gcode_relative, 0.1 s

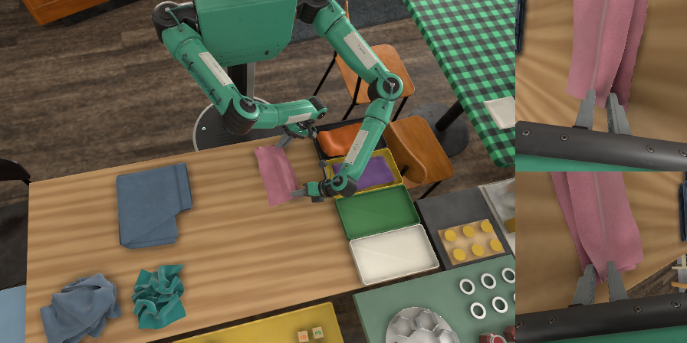R 407 78 26, 26 -66 -71, 0 -73 68, 17. L 626 79 25, -27 -66 -71, 0 73 -68, 17. Base. Camera 1039 -225 1293, -39 13 -91, 25 97 3

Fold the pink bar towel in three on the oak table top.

T2 G91 G1 X0.0 Y0.0 Z0.0 A0.0 B0.0 C0.0 S17.5
